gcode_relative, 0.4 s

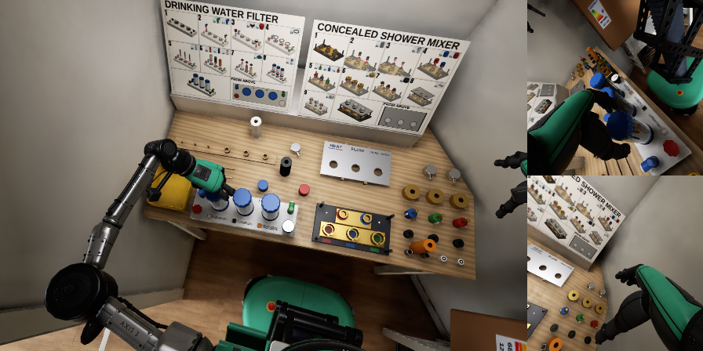R 513 -255 385, 0 0 -100, 100 0 0, 96, tips 15 -12 123, 21 106 124, 4 106 125, -13 107 122, -28 104 102. L 395 402 173, 1 1 -100, 7 100 1, 67, tips 15 -6 124, 24 -88 125, 6 -88 125, -10 -41 65, -22 -39 59. Base. Camera 204 191 1023, 30 9 -95, 25 -97 -1

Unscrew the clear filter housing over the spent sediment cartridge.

T2 G91 G1 X-0.2 Y-0.3 Z0.2 A-0.2 B-0.1 C-50.7 S66.5
